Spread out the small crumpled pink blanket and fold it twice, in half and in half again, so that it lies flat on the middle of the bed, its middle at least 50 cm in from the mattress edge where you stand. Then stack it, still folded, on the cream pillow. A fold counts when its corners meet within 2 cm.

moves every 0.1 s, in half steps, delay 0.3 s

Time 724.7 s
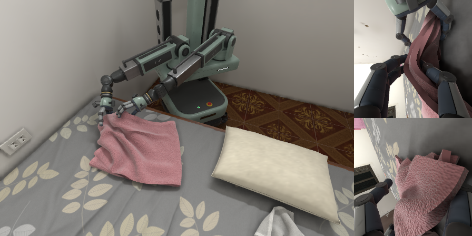C547 R401679404506555416510583555083t500448646i512548646m488549647e418642470 L423665407419527448523596515013t500516646i512485647m488486646e489644458

R500498500500502502500t500502500i500501500m500501500
R498500500500508504500m500499500
R496502500500512508500i500498500
R494502498498514510500t500505500i500495500m500496500
R494502498498514510500m500495500
R494502496500514510500
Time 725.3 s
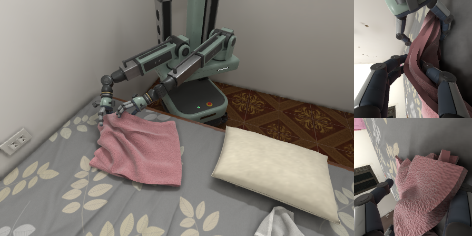C547 R400680404503555416510583555080t500451646i512548646m488548647e419642470 L423665407419527448523596515013t500516646i512485647m488486646e489644458

R494502496500514510500i500497500m500496500
R494502496502514510500t500502500m500497500
R496500500496512508500i500497500m500497500 L504502500
R498492506488510507500 L510512500
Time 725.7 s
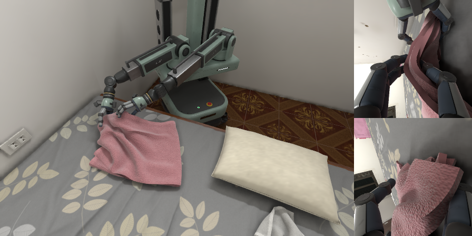C547 R399680404494554416510584554071t500455646i512544646m488544647e423643470 L423665407419527448523596515013t500516646i512485647m488486646e489644458

R500486510480508507500t500505500i500495500m500495500 L514522499502500498500
R501484512476506505500t500501500i500499500m500499500 L518526499502500496500
R501482512476504505500t500505500i500496500m500496500 L518528499
R500482510476504505500t500501500i500499500m500499500 L518530499502500496500
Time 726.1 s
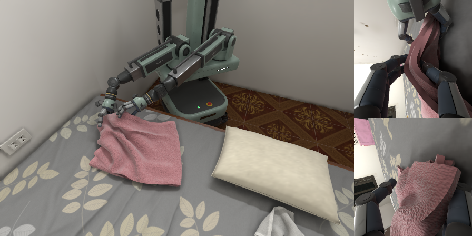C547 R398680404485551415510586550067t500457646i512541646m488541647e427644471 L424666407419527448523596515013t500516646i512485647m488486646e490646458

R502486508480502505500t500505499i500496500m500496500 L514524499
R502490506t500502500i500498500m500498500 L510512500
Rt500506499i500495499m500495499
Rt500499500i500501500m500501500
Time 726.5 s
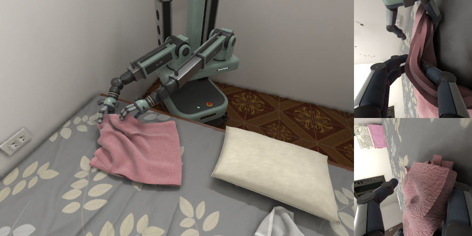C547 R398677406481538410508592537060t500461646i512538646m488538647e429648476 L427671407420530448525596516013t500516646i512485647m488486646e492649457

Ri500501500m500501500
hold
Rt500499500
Rt500505500i500495500m500495500
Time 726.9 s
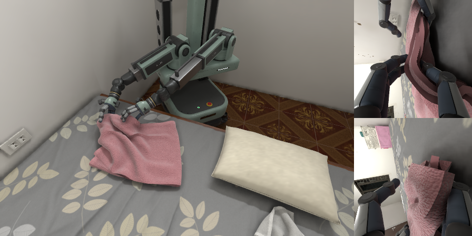C547 R398677406481535408507594534058t500462645i512537646m488537647e430649476 L428672407420530449525595516013t500516646i512485647m488486646e493649457

R502500500t500505500
R502502500t500505500m500495500
R502504502t500505500i500495500m500495500
R502504502t500505500i500495500m500495500
R502504502t500505500i500495500m500495500
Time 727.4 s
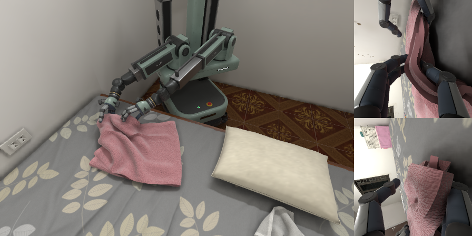C547 R398677406481535408507594534051t500466645i512534646m488534647e430649476 L428672407420530448525595516013t500516646i512485647m488486646e493649457

R502504502t500505500i500495500m500495500
R502504502t500505500i500495500m500495500
R500504504t500505500i500495500m500495500
R500504504t500505500i500495500m500495500
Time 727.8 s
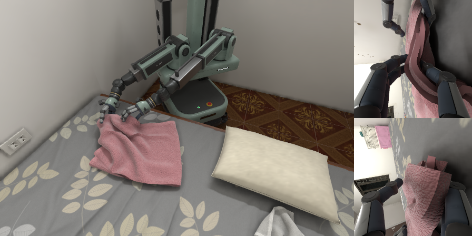C547 R398678406481535408507594534041t500471645i512529646m488529647e430650477 L428672407420530448525595516013t500516646i512485647m488486646e493649457

R502506502t500505500i500495500m500495500
R502506502t500505500i500495500m500494500
R502504502t500505500i500495500m500494500
R502504502t500505500i500495500m500494500
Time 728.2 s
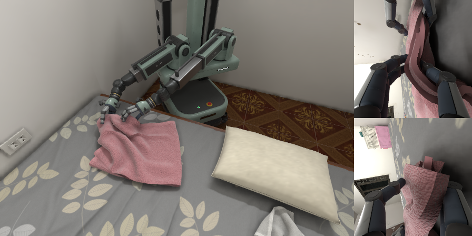C547 R398680407481535408507594534028t500478645i512523647m488523647e430651477 L428672407420530448525595516013t500516646i512485647m488486646e493649457

R502504502t500505500i500495500m500494500
R502504502t500505500i500495500m500494500
R502504502t500506500i500494500m500493500
R502504502t500506499i500494499m500493499
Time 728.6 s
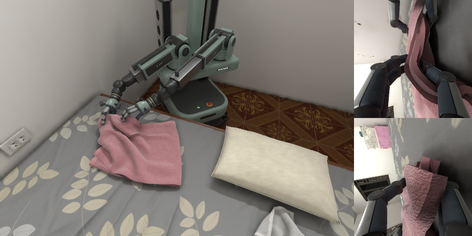C547 R398681407481535408507594534019t500482646i512518647m488518647e430652477 L428672407420530448525595516013t500516646i512485647m488486646e493649457

R502504502t500507499i500493499m500492499
R502504502t500502499i500493499m500491499
R502504504i500493499m500496498
Ri500492499m500497498
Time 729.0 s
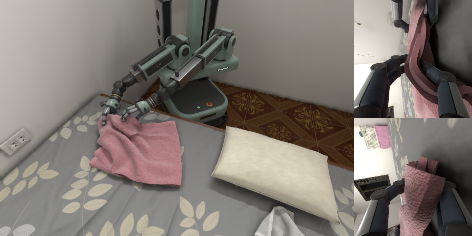C547 R399682407481535408507594534014t500484647i512516647m488515648e430653477 L428672407420530448525595516013t500516646i512485647m488486646e493649457

Ri500492499
R500498500i500492499
Ri500491499
Ri500491498
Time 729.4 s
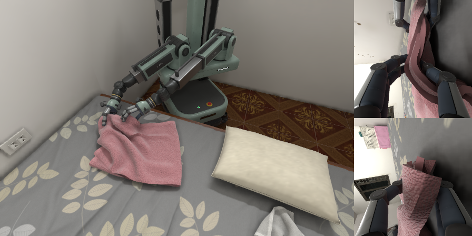C547 R399683408481535408507594534014t500482647i512511648m488514648e430653478 L428672407420530448525595516013t500516646i512485647m488486646e493649457

Rt500507497i500494497m500495498
Rt500512496i500492496m500492497
Rt500515494i500490495m500489496
Rt500515494i500489495
R502498500
Rt500514495
hold
Lt500499499i500500499m500499500
L500496500t500501500i500499500m500498501
L500494500t500506500i500494500m500493501
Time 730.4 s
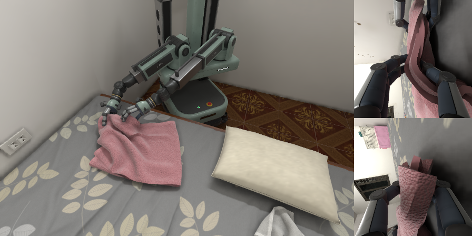C547 R399683408481535408507594534011t500482646i512509648m488513647e430654478 L428672407420530448525595516013t500516646i512485646m488486646e493649457

L498492498t500504500i500496500m500496500
L498492498t500510500i500492500m500491500
L498492498t500505500i500497500m500497500
Lt500510499i500492500m500492500
L500492498t500502500i500496500m500497500
L500492498t500505500i500492500m500492500
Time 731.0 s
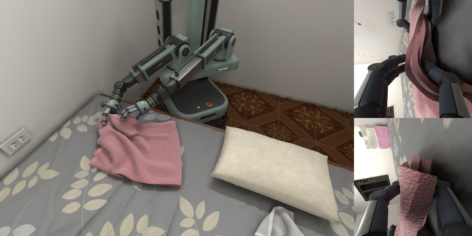C547 R399683408481535408507594534011t500482646i512509648m488513647e430654478 L427672407420530448525595516027t500523646i512479647m488479647e492649457

L500492498t500502500i500496500m500495500
L500492498t500505500i500493500m500493500
L498492500t500502500i500497500m500497500
L502496510500502500500t500504500i500495500m500495500
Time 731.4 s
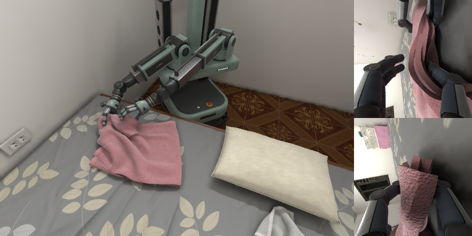C547 R399683408481535408507594534011t500482646i512509648m488513647e430654478 L427671406420530448525595516039t500529646i512473647m488473647e492648457

R502496500498500500500 L505502522
R502490500 L509506530t500503500i500497500
R500482500496500502500 L510506534500502500500t500503500i500497500m500497500
R500476500494500502500 L512506535
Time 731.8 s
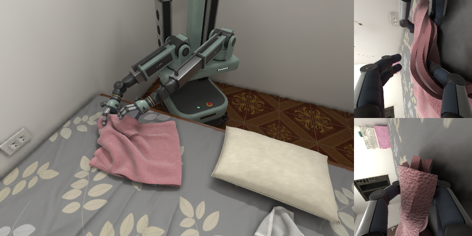C547 R399683408481535408507594534011t500482646i512509648m488513647e430654478 L427670407420530449526595516047t500533646i512468647m488469647e492647457

R502472500492500502500 L512506535500502500500t500501500i500499500m500499500
R502472500492500500500 L508504540500504500500
R502472500492500502500 L504502542500508500500t500499500
R502472500492500502500 L502502546500510500500t500496499i500503499m500503499
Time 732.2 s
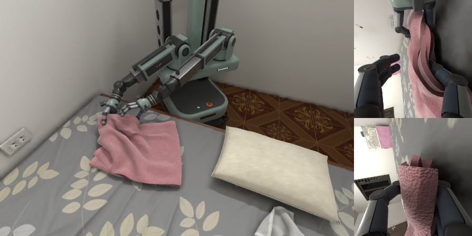C547 R399681408480533408507594532011t500482647i512509648m488513647e430653478 L428671412419530450526595516054t500536646i512465647m488465647e494648462

R502472500492500502500 L500502548500512500500t500497500i500502500m500502500
R500472500492500500500 L500502548500512500500t500496499i500503499m500504499
R500472500494500502500 L500500546500512502500t500500501i500501500m500501500
R500480500494500502500 L500500536t500501500
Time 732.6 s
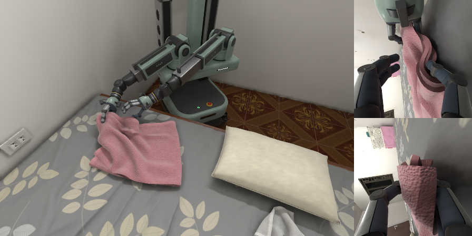C547 R399677408480529406506596528011t500482647i512508648m488513647e431651479 L429672419417530452526595515054t500536646i512465647m488465647e496649467

R502488500 L501498520502506500500t500501500
hold
hold
L500498500
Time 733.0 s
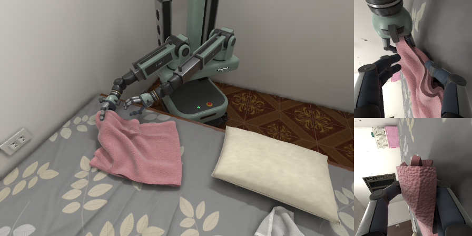C547 R399672408480525405505597524011t500482647i512508647m488512647e431650479 L429673427414530458527595513049t500534646i512467646m488468646e498650471

hold
R500496500
L504496500498500500500t500499500i500501500m500501500
R504484498499490516500 L526476495490504492500t500497500i500502500m500502500
R510470494498476534500 L554448489479510481500t500498500
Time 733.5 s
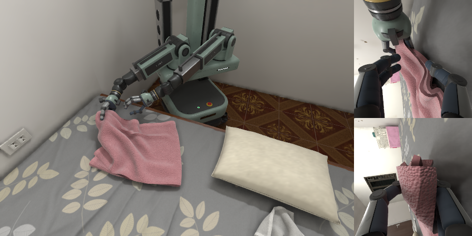C547 R399672408480524405505597523011t500482647i512508647m488512647e431650479 L429673428414531459528595513050t500534645i512467646m488467646e498649471

R516456491494468550500 L577426484471514471500t500494499i500504500m500504500
R516452489491464557500 L587418482468516467500t500498500i500502500m500502500
R517450489489464559500 L591418482468518465500t500495499i500504499m500504499
R517450487487464561500 L589418482466520466500t500499500i500502500m500502500
